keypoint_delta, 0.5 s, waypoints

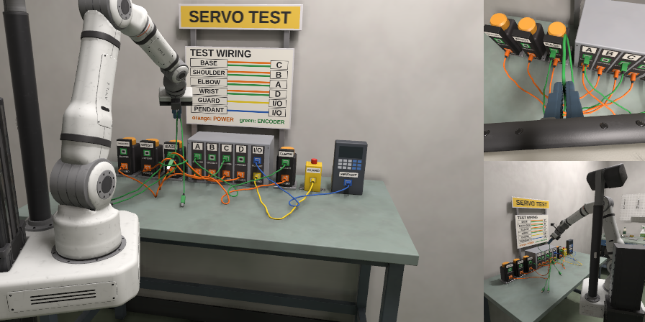R -228 243 1467, -8 76 65, 99 0 12, 4. Base. Camera 557, 1 27 96, 100 -2 0

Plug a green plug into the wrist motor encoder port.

R504460501493488511502488512 B500500500
